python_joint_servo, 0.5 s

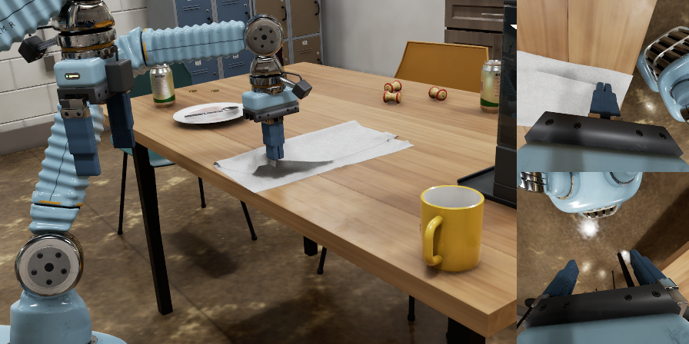R joints -60 18 -5 64 -11 114 51, 312 13 207, 0 0 -100, 0 100 0, 94. L joints 29 7 17 77 -21 91 121, 440 427 61, 2 -1 -100, -72 -69 -1, 2. Torso joints 239. Camera 680 -666 439, -23 91 -35, 97 21 -8
right.servo_j([-1.040, 0.314, -0.091, 1.123, -0.189, 1.988, 0.898])
right.gripper.move(0.094)
left.servo_j([0.502, 0.116, 0.304, 1.350, -0.366, 1.589, 2.105])
left.gripper.move(0.002)
torso.move(0.239)

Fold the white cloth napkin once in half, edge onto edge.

left.servo_j([0.492, 0.090, 0.309, 1.446, -0.370, 1.545, 2.121])
